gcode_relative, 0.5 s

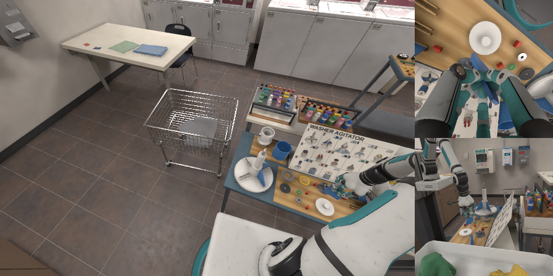R 469 -318 867, 3 11 -99, 46 88 11, 12, tips 0 -13 144, 9 -3 146, 9 10 145, -10 11 145, -10 -3 147. Base. Camera 15 206 1645, 59 17 -79, 28 -96 0

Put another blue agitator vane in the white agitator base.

G91 G1 X-20.7 Y116.4 Z16.1 A-1.5 B1.2 C-20.0 S0.0
M100 (ring) 1.1 1.0 0.1
